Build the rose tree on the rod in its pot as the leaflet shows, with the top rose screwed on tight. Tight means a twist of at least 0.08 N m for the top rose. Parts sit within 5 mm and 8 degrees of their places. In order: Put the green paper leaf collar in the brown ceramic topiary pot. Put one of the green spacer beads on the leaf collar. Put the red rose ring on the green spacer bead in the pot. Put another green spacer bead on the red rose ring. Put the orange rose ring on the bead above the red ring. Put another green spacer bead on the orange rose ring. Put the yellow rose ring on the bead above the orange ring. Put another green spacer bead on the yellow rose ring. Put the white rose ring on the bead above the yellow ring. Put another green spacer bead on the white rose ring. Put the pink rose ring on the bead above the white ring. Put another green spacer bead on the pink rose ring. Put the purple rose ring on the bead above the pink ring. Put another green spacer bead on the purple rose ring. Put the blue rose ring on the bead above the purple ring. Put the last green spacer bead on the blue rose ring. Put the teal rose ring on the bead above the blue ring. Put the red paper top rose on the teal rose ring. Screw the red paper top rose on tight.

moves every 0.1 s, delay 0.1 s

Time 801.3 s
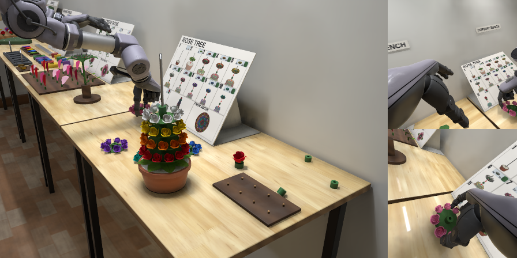C522 R457602549488599503531501595046t515506624i524588626m505544563r488543556l472540551e394519490 L410548594565575484426556464096t515512623i526395624m505394625r484394622l460398603e301525541

R500500500
hold
R499490500
R498473498
R496461496
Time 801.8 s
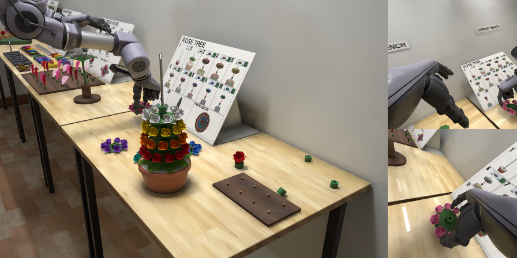C522 R456594549488599503531501595046t515506624i524588626m505545563r488543556l472540551e391520489 L410548594565575484426556464096t515512623i526395624m505394625r484394622l460398603e301525541

R496457495
R497458495500498501500
R499456496
R499456496500498501500
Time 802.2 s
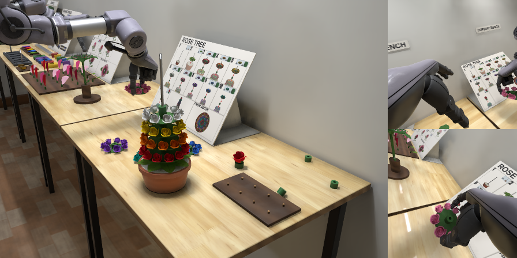C522 R455578547488599503529501596046t515506624i524588626m505545563r488543556l472540551e385523486 L410548594565575484426556464096t515512623i526395624m505394625r484394622l460398603e301525541

R497454496500498501500
R497455495500498501500
R498455495500497501500
R499456496
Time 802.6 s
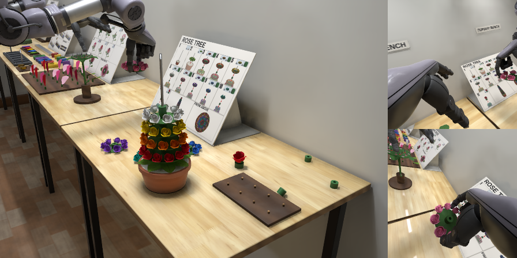C522 R454558545488599503526500596046t515506624i524588626m505545563r488543556l472540551e385523486 L410548594565575484426556464096t515512623i526395624m505394625r484394622l460398603e301525541

R499455497500498500500
R498455498500497500500
R497455498
R498453498500498501500
